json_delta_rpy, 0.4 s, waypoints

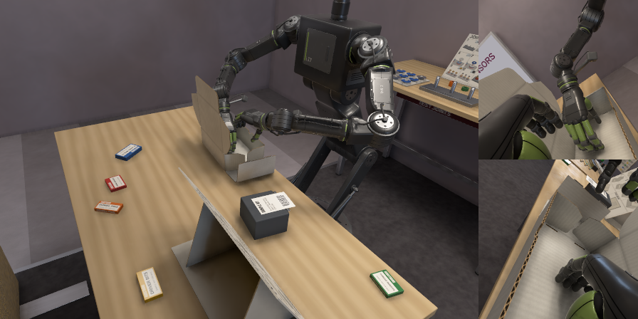R 440 -91 16, 2 1 -100, 24 97 1, 71, tips 14 2 124, 21 88 125, 4 87 125, -13 90 122, -28 91 108. L 445 58 152, 7 -48 -87, -11 87 -49, 57, tips 15 -7 125, 21 -79 126, 4 -79 126, -12 -79 122, -27 -78 109. Base. Camera 1045 998 729, -44 -72 -53, -87 50 3

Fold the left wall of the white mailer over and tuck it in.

{"right": {"position": {"x": -4.6, "y": -3.3, "z": -17.5}, "rotation": {"roll": 0.3, "pitch": 0.5, "yaw": 0.2}, "grip": 0.71, "thumb": {"thumb_x": 1.0, "thumb_y": 3.7, "thumb_z": 0.7}, "index": {"index_x": 0.0, "index_y": 0.7, "index_z": 0.1}, "middle": {"middle_x": -0.2, "middle_y": 1.1, "middle_z": 0.9}, "ring": {"ring_x": 0.1, "ring_y": -0.4, "ring_z": -0.4}, "little": {"little_x": 0.3, "little_y": -0.5, "little_z": -0.2}}, "left": {"position": {"x": 2.7, "y": 29.5, "z": 3.7}, "rotation": {"roll": 7.3, "pitch": 0.8, "yaw": -2.6}, "grip": 0.40, "thumb": {"thumb_x": 0.0, "thumb_y": -9.5, "thumb_z": -1.1}, "index": {"index_x": 0.0, "index_y": 9.6, "index_z": -1.0}, "middle": {"middle_x": 0.0, "middle_y": 8.0, "middle_z": 0.0}, "ring": {"ring_x": 0.0, "ring_y": 7.0, "ring_z": 0.0}, "little": {"little_x": -0.1, "little_y": 4.3, "little_z": 0.2}}, "base": {"forward": 0.0, "left": -0.1, "turn_left": 0.0}}
